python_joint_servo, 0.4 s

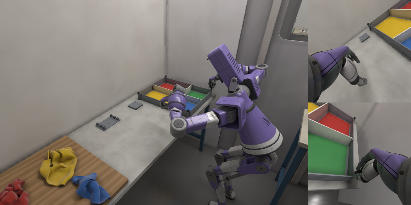R joints 92 108 -68 123 64 -54 54, 408 -477 894, 0 0 -100, 90 -43 0, 12, tips 15 32 124, 21 58 125, 4 60 125, -12 53 122. L joints 108 55 -60 124 59 -93 61, 516 181 963, 0 0 -100, -100 -1 0, 39, tips 15 -10 124, 15 -84 125, 6 -44 74, -10 -40 66. Torso joints 332. Base. Camera -117 1202 1760, 50 -69 -52, -82 -58 -2
right.servo_j([1.606, 1.884, -1.179, 2.147, 1.117, -0.941, 0.950])
right.gripper.move(0.012)
right.move_thumb(0.015, 0.032, 0.124)
right.move_index(0.021, 0.058, 0.125)
right.move_middle(0.004, 0.060, 0.125)
right.move_ring(-0.012, 0.053, 0.122)
left.servo_j([1.893, 0.964, -1.050, 2.161, 1.037, -1.616, 1.059])
left.gripper.move(0.039)
left.move_thumb(0.015, -0.010, 0.124)
left.move_index(0.015, -0.084, 0.125)
left.move_middle(0.006, -0.044, 0.074)
left.move_ring(-0.010, -0.040, 0.066)
torso.move(0.332)
base.move(0.000, 0.000, 0.000)

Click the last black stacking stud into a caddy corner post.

right.servo_j([1.601, 1.882, -1.186, 2.149, 1.104, -0.934, 0.960])
right.gripper.move(0.000)
right.move_thumb(0.015, 0.042, 0.121)
right.move_index(0.021, 0.054, 0.124)
right.move_middle(0.004, 0.054, 0.123)
right.move_ring(-0.012, 0.054, 0.122)
left.move_thumb(0.015, -0.009, 0.124)
left.move_index(0.015, -0.083, 0.125)
